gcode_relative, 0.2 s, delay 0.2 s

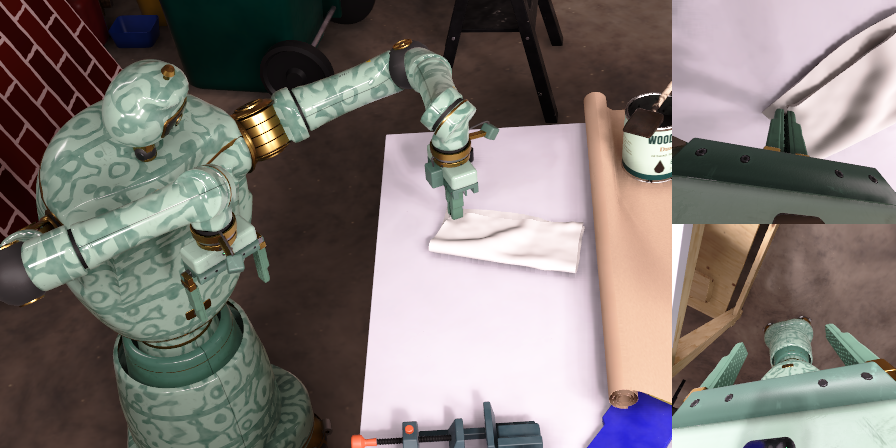R 472 -53 1056, 0 0 -100, 0 -100 0, 110. L 512 387 970, 1 0 -100, 95 -32 1, 3. Camera 1564 -522 2188, -64 40 -66, 62 77 -13

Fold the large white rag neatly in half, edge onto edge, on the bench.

T2 G91 G1 X0.0 Y0.0 Z0.0 A0.0 B0.0 C0.0 S4.8
